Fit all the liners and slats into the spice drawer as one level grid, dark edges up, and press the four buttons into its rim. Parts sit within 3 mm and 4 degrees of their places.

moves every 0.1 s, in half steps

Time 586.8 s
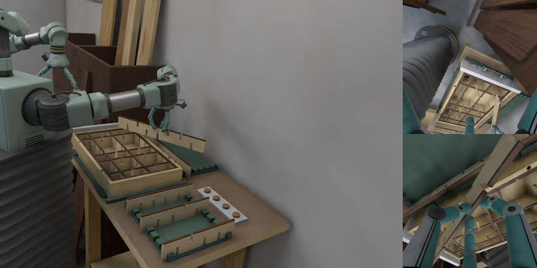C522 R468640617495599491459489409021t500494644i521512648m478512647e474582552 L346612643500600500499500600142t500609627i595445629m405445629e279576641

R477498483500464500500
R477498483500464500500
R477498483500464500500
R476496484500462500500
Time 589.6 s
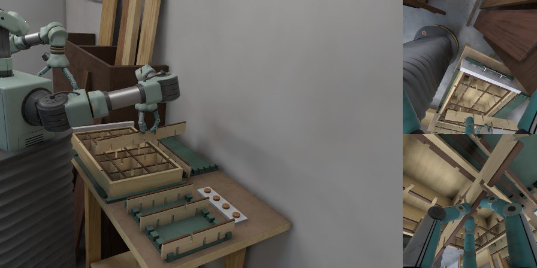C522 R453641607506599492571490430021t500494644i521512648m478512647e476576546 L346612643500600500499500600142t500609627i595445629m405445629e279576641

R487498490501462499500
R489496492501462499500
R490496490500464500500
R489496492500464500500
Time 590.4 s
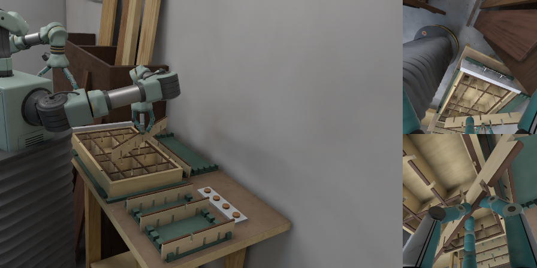C522 R450641605510599496594489467021t500494644i521512648m478512647e476574545 L346612643500600500499500600142t500609627i595445629m405445629e279576641

R489498492499462499500
R490496493500462500500
R491496492500462500500
R491496492500464500500
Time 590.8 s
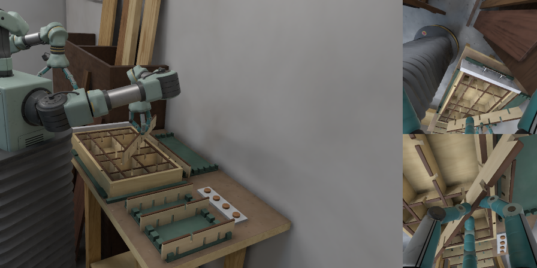C522 R449641604511599498599489489021t500494644i521512648m478512647e476573545 L346612643500600500499500600142t500609627i595445629m405445629e279576641

R493498490500464500500
R493498490500462500500
R494498492500462500500
R493498493500462500500
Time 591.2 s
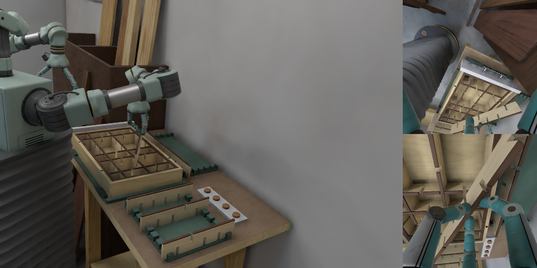C522 R448641603511599500599489508021t500494644i522512648m478512647e477572543 L346612643500600500499500600142t500609627i595445629m405445629e279576641

R493500493500462500500
R491500492500462500500
R491500492500464500500
R493498493500464500500
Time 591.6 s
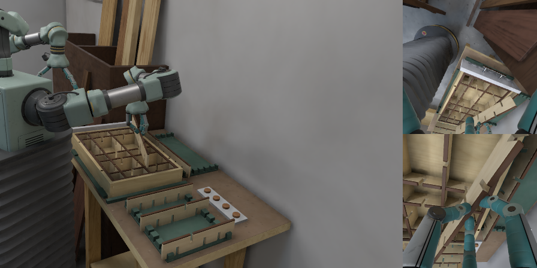C522 R446642602511599503594489532021t500494644i522512648m478512647e477571542 L346612643500600500499500600142t500609627i595445629m405445629e279576641

R494500494500464500500
R494502494500466500500
R494504494500468500500
R494504494501476499500
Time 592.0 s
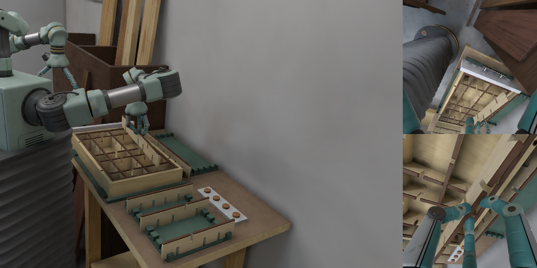C522 R446643602510599505586489550021t500494644i522512648m478512647e477571541 L346612643500600500499500600142t500609627i595445629m405445629e279576641

R497502494501482499500
R496500496
hold
hold
R499496499
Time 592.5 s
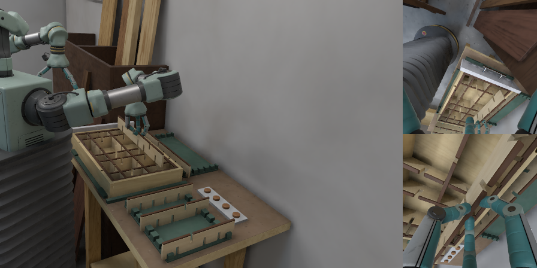C522 R445643602511599506582488555021t500494644i521512648m478512647e478571541 L346612643500600500499500600142t500609627i595445629m405445629e279576641

hold
hold
hold
hold
R500496500
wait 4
R500498497
R499500499
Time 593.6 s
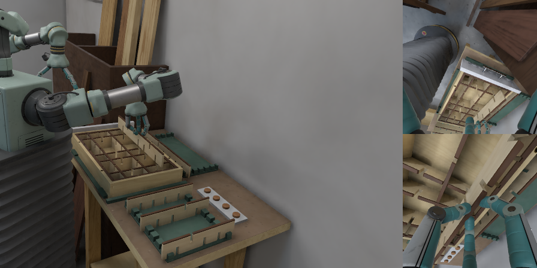C522 R445643602511599506583488555021t500494644i522512648m478512647e478571541 L346612643500600500499500600142t500609627i595445629m405445629e279576641

R499504499500498500500
R499506501
R500508500
R500506500
